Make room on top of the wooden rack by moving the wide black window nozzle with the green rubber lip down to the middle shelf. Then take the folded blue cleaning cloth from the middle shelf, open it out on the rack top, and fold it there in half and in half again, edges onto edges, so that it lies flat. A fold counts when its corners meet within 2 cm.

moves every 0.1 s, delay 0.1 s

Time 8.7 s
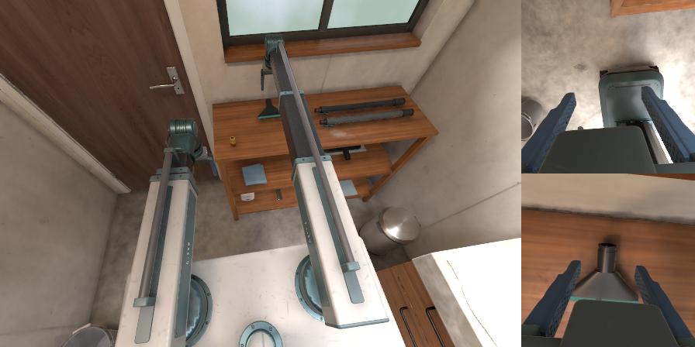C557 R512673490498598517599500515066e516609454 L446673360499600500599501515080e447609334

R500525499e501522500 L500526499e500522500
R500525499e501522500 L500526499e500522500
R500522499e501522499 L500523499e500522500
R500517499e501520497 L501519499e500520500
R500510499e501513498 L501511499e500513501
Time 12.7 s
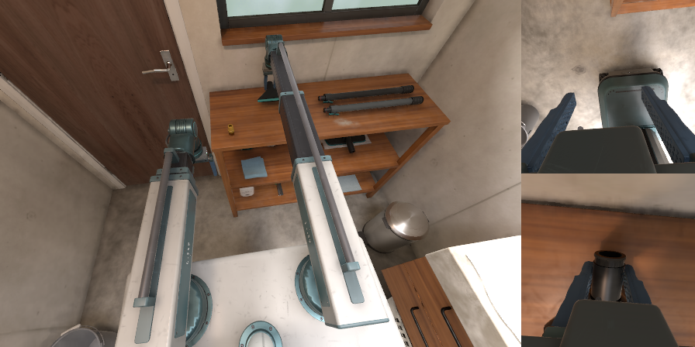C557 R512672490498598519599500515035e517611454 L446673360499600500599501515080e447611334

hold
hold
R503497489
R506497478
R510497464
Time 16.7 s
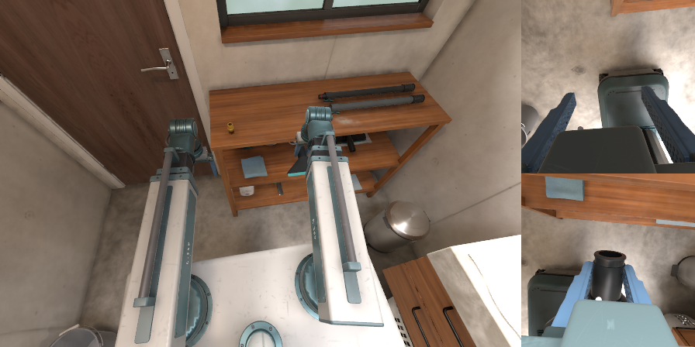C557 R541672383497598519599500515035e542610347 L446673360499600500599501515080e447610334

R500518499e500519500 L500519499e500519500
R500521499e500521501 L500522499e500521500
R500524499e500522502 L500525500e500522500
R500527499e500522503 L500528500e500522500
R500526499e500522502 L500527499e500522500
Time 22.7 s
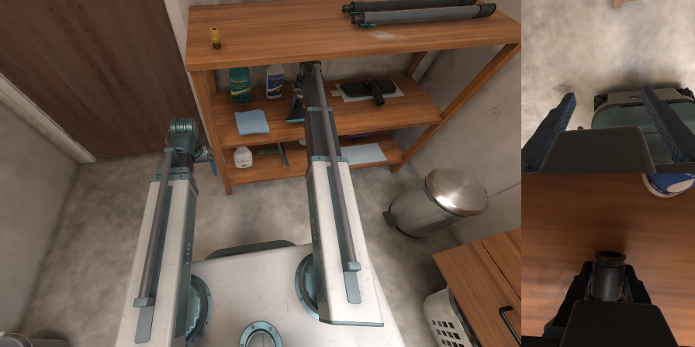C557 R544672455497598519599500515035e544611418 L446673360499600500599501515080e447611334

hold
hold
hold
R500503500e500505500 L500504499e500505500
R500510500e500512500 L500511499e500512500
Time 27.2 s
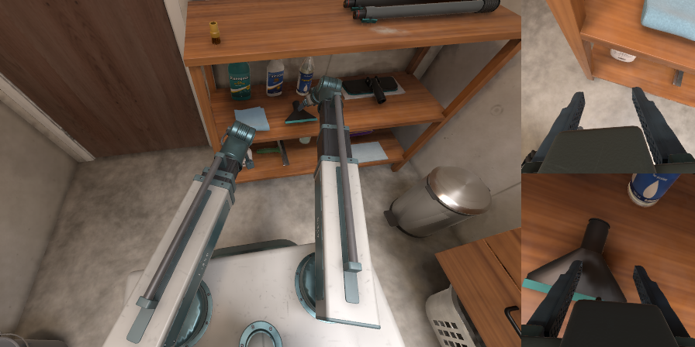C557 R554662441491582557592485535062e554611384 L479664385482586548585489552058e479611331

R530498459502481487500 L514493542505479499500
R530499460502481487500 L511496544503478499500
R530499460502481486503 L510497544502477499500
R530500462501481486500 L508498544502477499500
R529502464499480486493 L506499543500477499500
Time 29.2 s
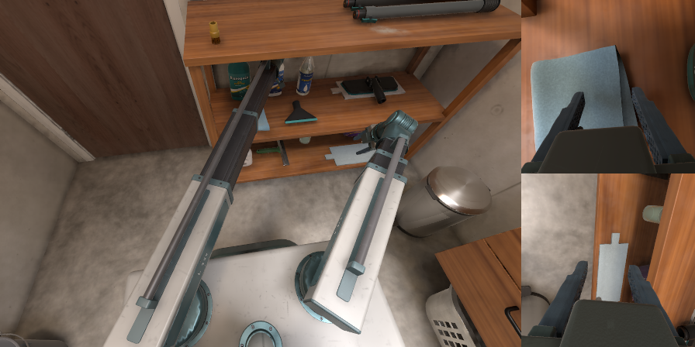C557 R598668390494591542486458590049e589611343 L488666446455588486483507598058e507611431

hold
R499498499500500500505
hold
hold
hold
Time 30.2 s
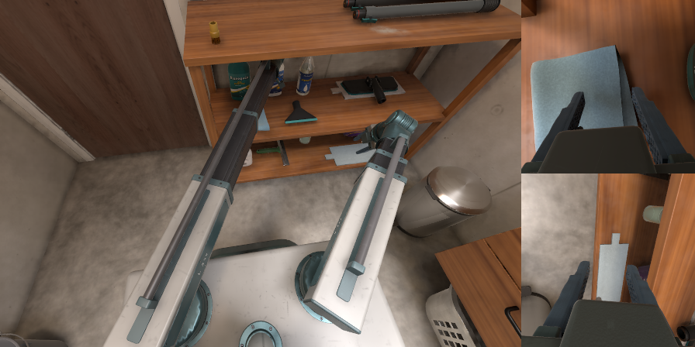C557 R598668390494591542486458590044e589611343 L488666446456589486484507598058e507611431

L498510500503500487500
L499508501502500486500
L499507501502499486500
L499505501502499487500
L500502500502500492500
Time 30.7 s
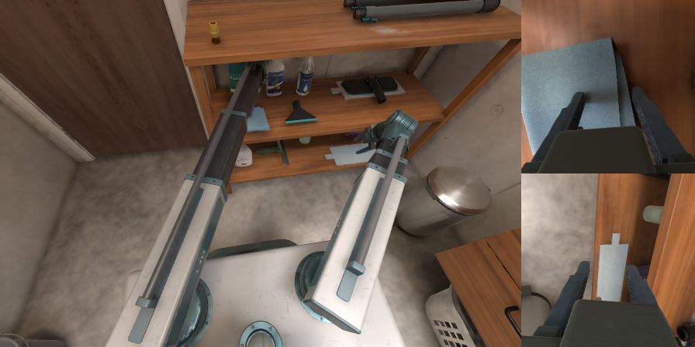C557 R598668390494591542486458590044e589611343 L487672447479597489484507598058e494611429

hold
hold
hold
hold
L500498497500500500490
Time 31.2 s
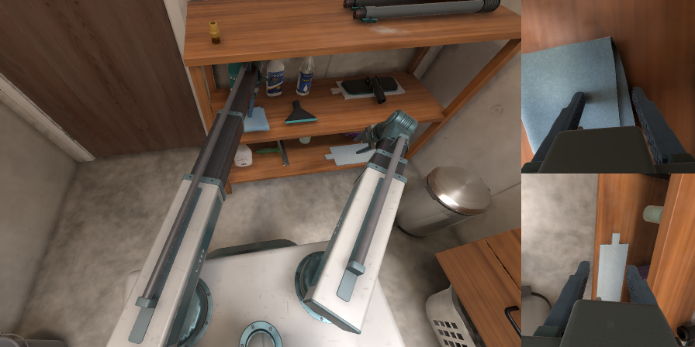C557 R598668390494591542486458590044e589611343 L487672447484598491484507599058e491611428

L500498494500500500490
L501498492500500500490
L501498492
L501498492500500500490
L501498492500500500490
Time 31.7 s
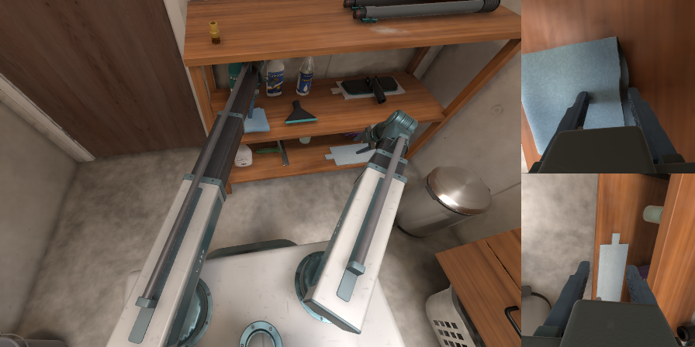C557 R598668390494591542486458590044e589611343 L488672444484598490484507599044e491611426

L501498492500500500490
L500499493500500500490
L500499496500500500490
L500499498500500500490
L500499499500500500490
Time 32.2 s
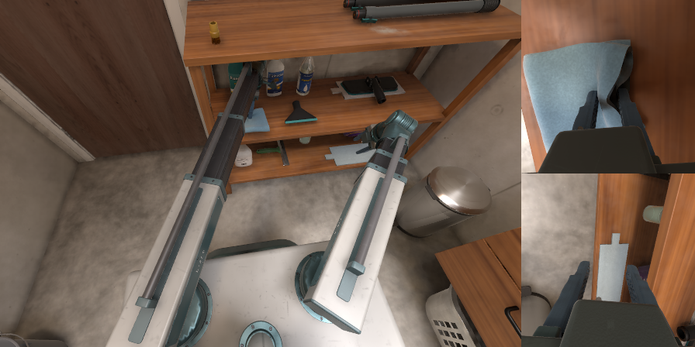C557 R598668390494591542486458590044e589611343 L488672441484598490484507599018e491611423

L499499500500500500491
L499499500500500500493
L500499499500500500494
L500499499500500500495
L500499499500500500495
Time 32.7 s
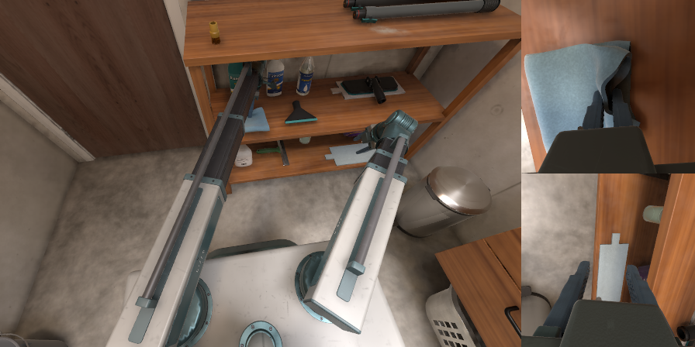C557 R598668390494591542486458590044e589611343 L488672441484598490484507599009e491611423

L499498500500500500495
hold
hold
hold
hold
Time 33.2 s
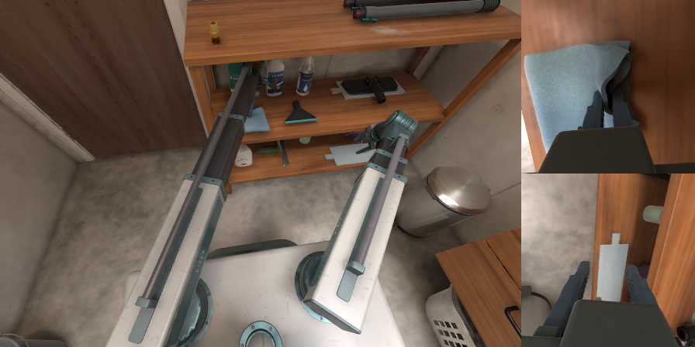C557 R598668390494591542486458590044e589611343 L488672441484598490484507598009e491611423

L500499498504500501500
L500499496508501503500
L501498493514502503500
L501496491518502503500
L501493490520502503500
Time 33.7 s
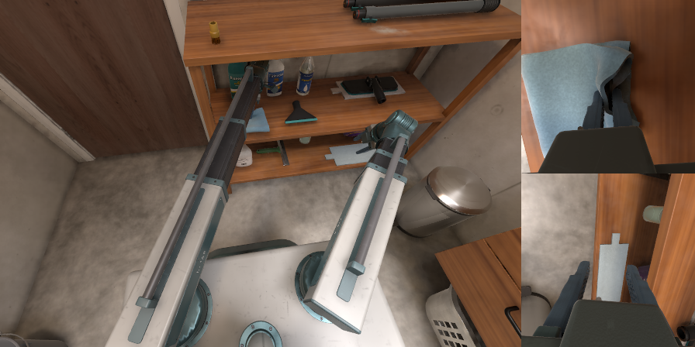C557 R598668390494591542486458590044e589611343 L488672439480598505486492599009e493611414

L501489491521502504500
L501486491521502504500
L501484491520501504500
L501485493516501503500
L500487495511501502500
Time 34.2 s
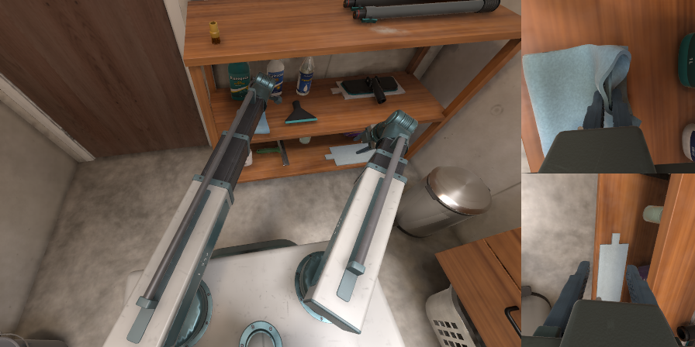C557 R598668390494591542486458590044e589611344 L489666434475588540490457590009e496611388

L499492498506501501500
L500496499
L500498499501500500500
hold
L500498499501500501500
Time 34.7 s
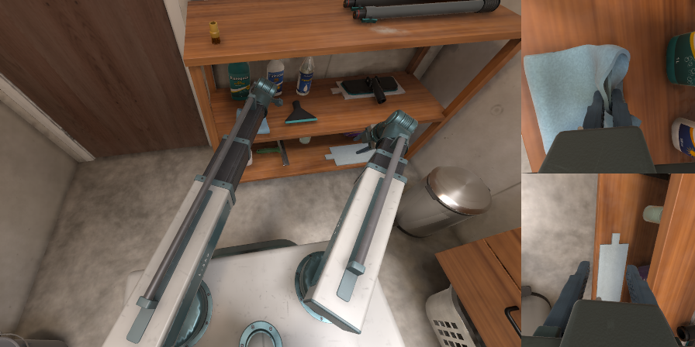C557 R598668390494591542486458590044e589611344 L489664434475585546492450586009e496611381

L500498496498499504500
L500499491495497508500
L502499485489495513500
L503498480484494516500
L503495478481493517500
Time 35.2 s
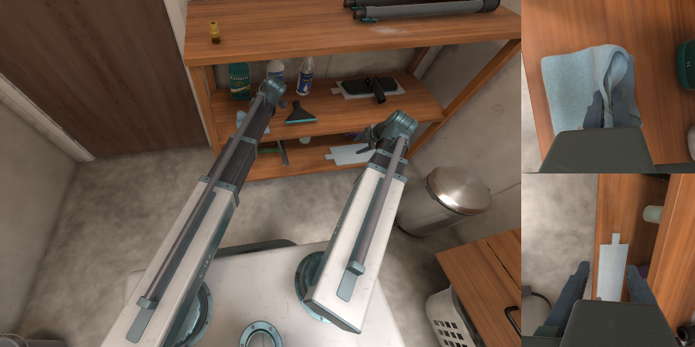C557 R598668390494591542486458590044e589611344 L490664429460585535493460591009e503611383

L503491477481493516500
L503489482485494513500
L502490487489496509500
L501494493493498505500
hold
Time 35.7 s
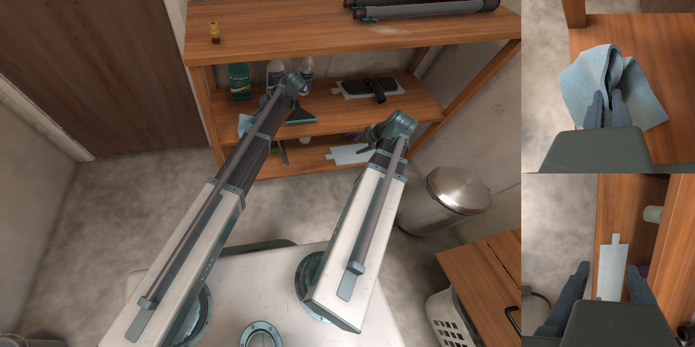C557 R598668390494591542486458590044e589611344 L492660420439579508491483598008e518611392

hold
hold
hold
hold
hold
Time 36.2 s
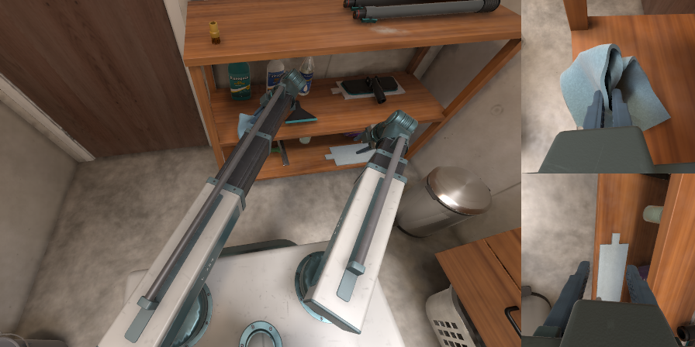C557 R598668390494591542486458590044e589611344 L491660420438578507491484598008e518611393

L498501506499500498500
L497504513498499496500
L496507523497499494500
L496509529497499492500
L495511528496499490500
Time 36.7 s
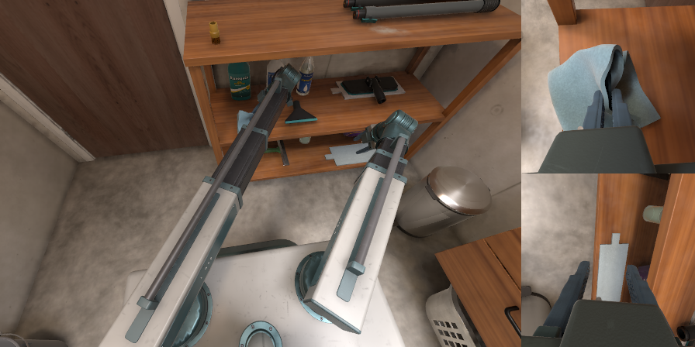C557 R598668390494591542486458590044e589611344 L490662428444582504489487599008e516611400

L496511523495499488500
L496511518495499487500
L498511513495499486500
L498510510495499485500
L498508509495499486500
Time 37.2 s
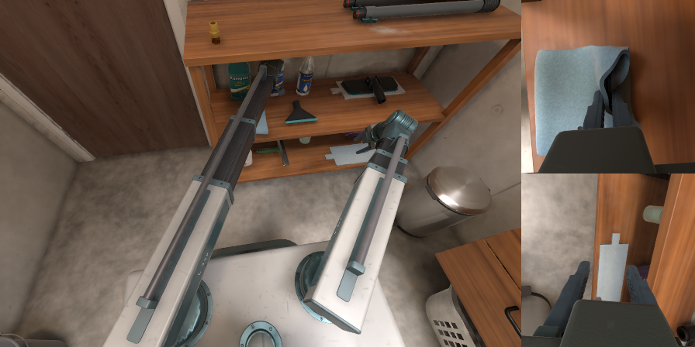C557 R598668390494591542486458590044e589611343 L489669438464593496485499599008e504611416

L499505507496498489500
L499502505497499492500
hold
L499499500499499499500
hold
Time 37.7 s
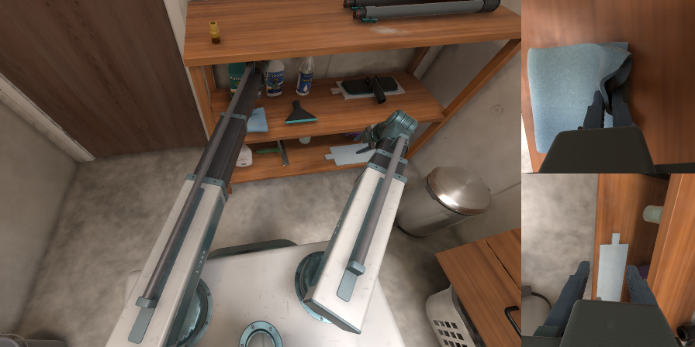C557 R598668390494591542486458590044e589611343 L488672441478597490484507599008e494611423

hold
L499499503500500500514
L499499506500500500538
L498498509
L498497510499500502540
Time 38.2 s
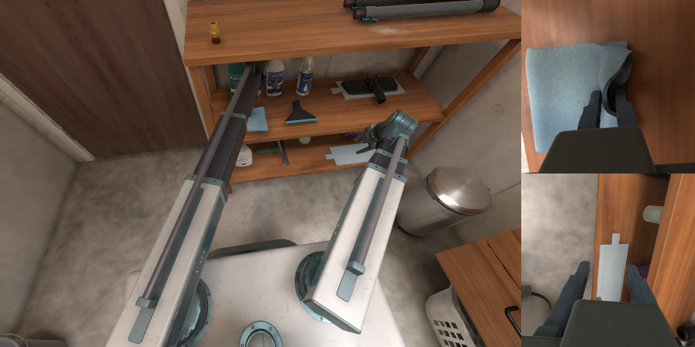C557 R598668390494591542486458590044e589611343 L488672443479597490484507598023e494611425

L498495509499501506527
L499493507499501509513
L499489503498500513500
L499486500497500515500
L500487499498501513500
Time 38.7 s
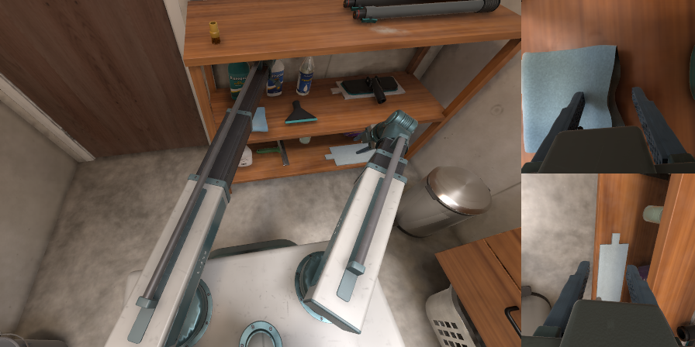C557 R598668390494591542486458590044e589611343 L487669447463592487483507598058e500611431

L499490500499500509500
L499493500499500505500
hold
L500498499
hold
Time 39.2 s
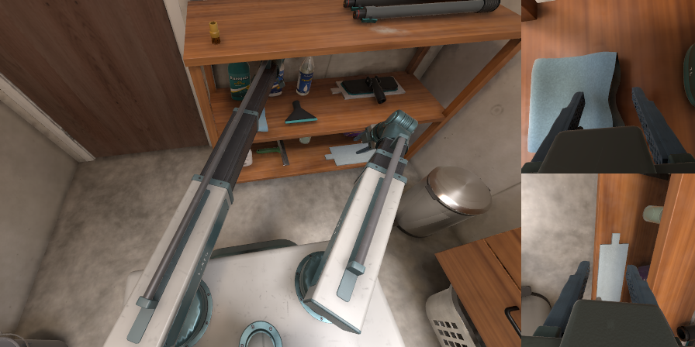C557 R598668390494591542486458590044e589611343 L487665447453587486483507598058e508611432

hold
hold
L500499496504501501500
L500499492509502502500
L501499487515504501500
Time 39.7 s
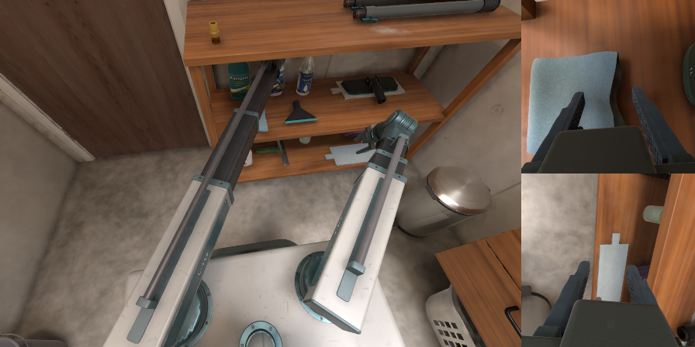C557 R598668390494591542486458590044e589611343 L487666446452587490484503599058e508611430

L502499484520505500500
L503496482521505499500
L503494481520505498497
L503496479518505494500
L504499476515505489493
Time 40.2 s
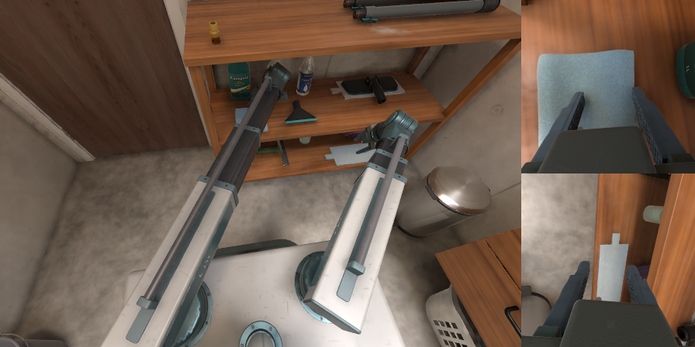C557 R598668390494591542486458590044e589611343 L489664437455586525492469595058e508611402

L505502473513505485500
L504502473510505483497
L504503476505504484500
L503505481500503485500
L502508487494502488500
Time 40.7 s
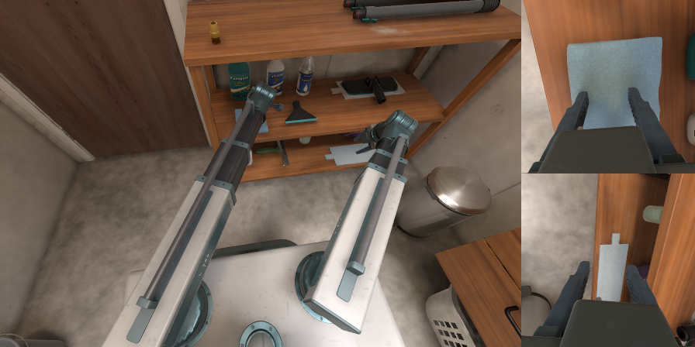C557 R598668390494591542486458590044e589611344 L491666424482589542489455589048e495611375

L501509491490502491500
L501508495490501493500
L500505496493500495500
L500502498496500498500
hold
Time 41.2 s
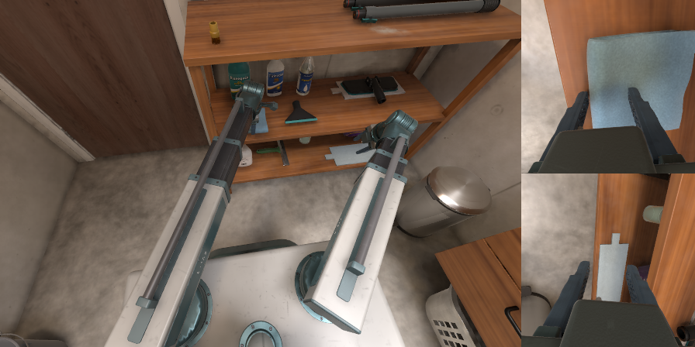C557 R598668390494591542486458590044e589611344 L492671421495595529485470594048e487611378

L500499499
hold
hold
hold
R500500499 L500501499
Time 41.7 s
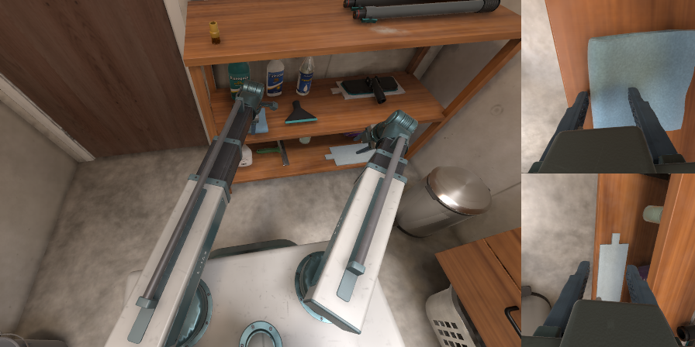C557 R598668390494591542486458590044e589611344 L492671420495596529485471595048e487611378

R500505499e500507500 L500505499e499507499
R500509500e500511500 L500509500e499511500
R499508500e500510500 L499508500e499510500
hold
hold
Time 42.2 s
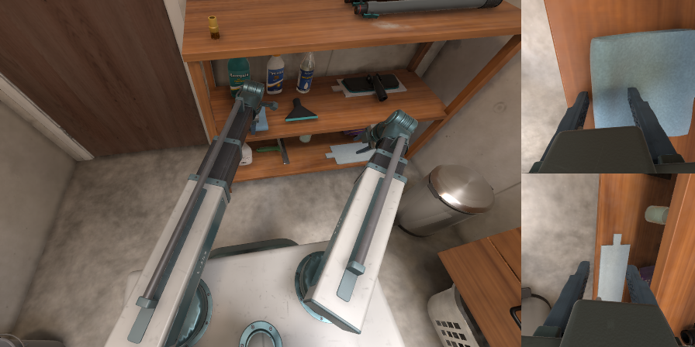C557 R598667391494591542486458590044e589610344 L492670421495596529485471595047e487610379

hold
R500500500 L499499502501500500485
L499499504502500500469
L498499506503500500500
L498498508504500501460
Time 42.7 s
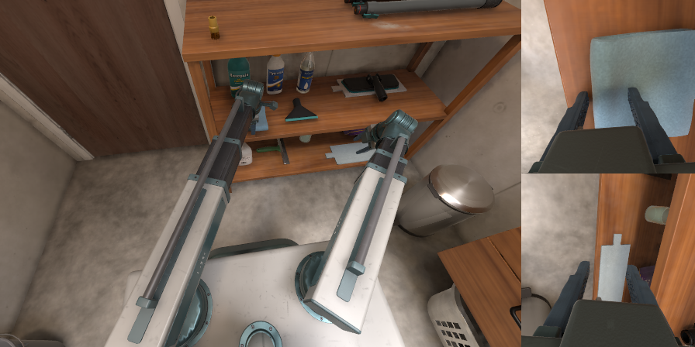C557 R598667391494591542486458590044e589611344 L492670421496596528485471595048e487611380

L498498510504500501460
L498497511504500501490
L498496505503500500490
L499498502501500500494
L499499501500500500493
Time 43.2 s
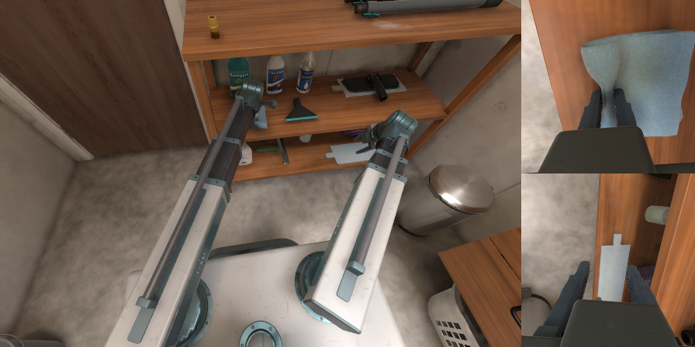C557 R598668390494591542486458590044e589611344 L491670424495595532485468593022e487611380

L500498500501500500490
L499498500501500500490
L499498500500500500492
L500499500500500500492
L500499500500500500492
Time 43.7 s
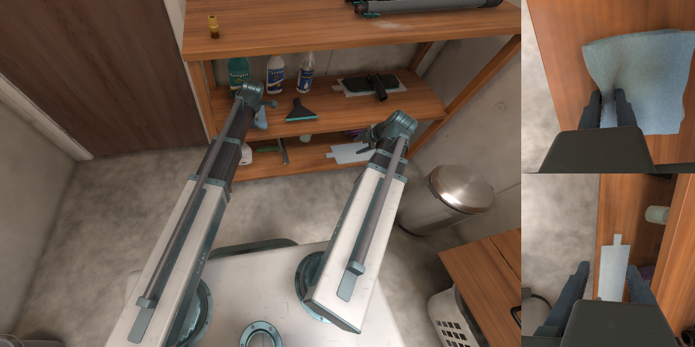C557 R598668390494591542486458590044e589611344 L491670424495594532486467593014e487611379

L500499499500500500495
L499499499500500500495
hold
L500499500
hold
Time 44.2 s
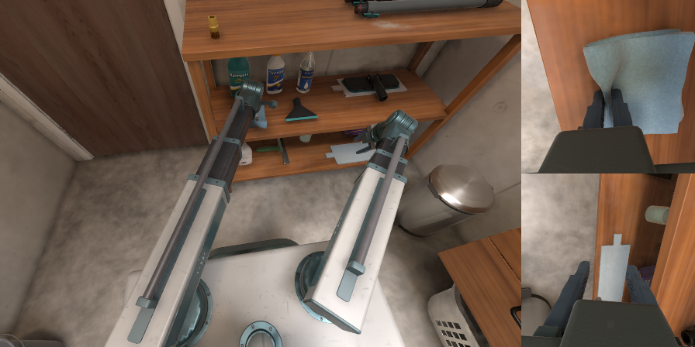C557 R598668390494591542486458590044e589611344 L491670424495594533486467593009e487611379

hold
L500496499504500500500
L500491498509500501500
L501485496515500503500
L503478493520500503500
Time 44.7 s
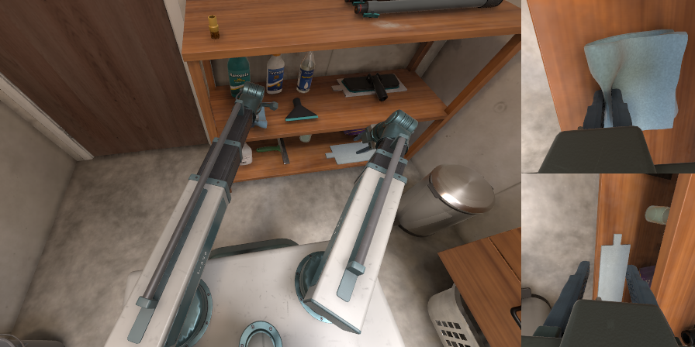C557 R598668390494591542486458590044e589611344 L491668423494591541486459590008e487611375

L505474487521500503500
L507473483520500503500
L506476484516500503500
L505482488511500502500
L503489493506500501500
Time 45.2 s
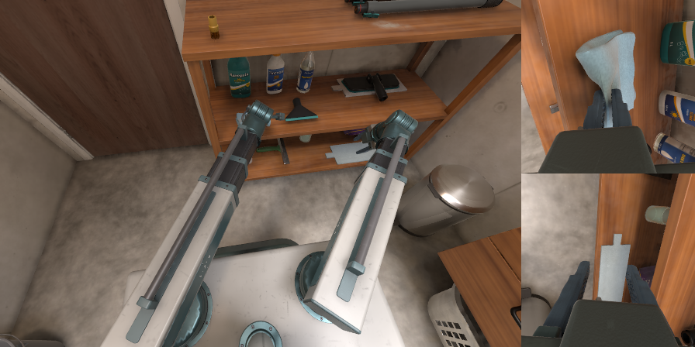C557 R598668390494591542486458590044e589611344 L495656416489573568489431572008e491611352

hold
hold
hold
L499498500501500500500
hold
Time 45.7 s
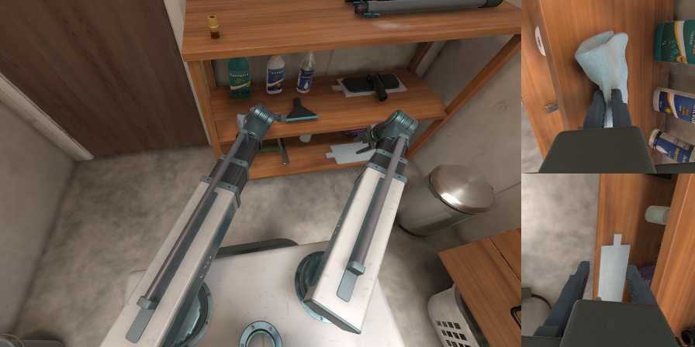C557 R598668390494591542486458590044e589611344 L495655415489571570489429570008e492611348

hold
L504498494
L509498487
L516497477
L523497468
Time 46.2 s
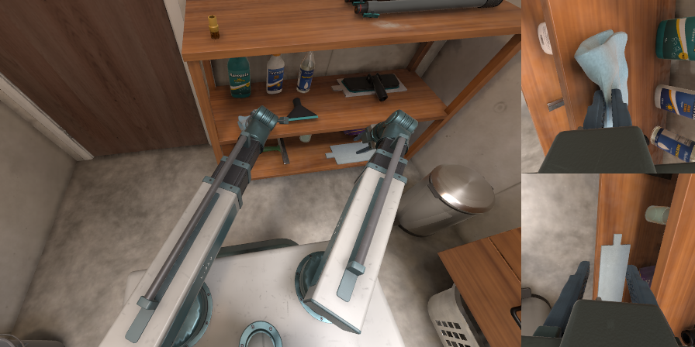C557 R598668390494591542486458590044e589611344 L498655412489570570489429570008e493611346

L529497465
L532498468501500500500
L535498472
L538498475
L533498481
